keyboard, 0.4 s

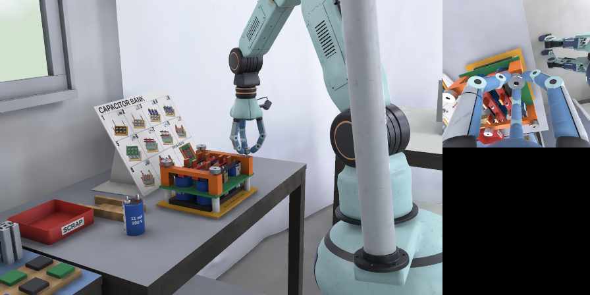R 65 353 1291, 0 100 0, 21 0 -98, 23, tips 0 -19 146, 17 9 146, -17 10 146. Base. Camera 493, -1 26 97, 100 2 0

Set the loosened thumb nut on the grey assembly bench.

> r14 w2 e1 x15
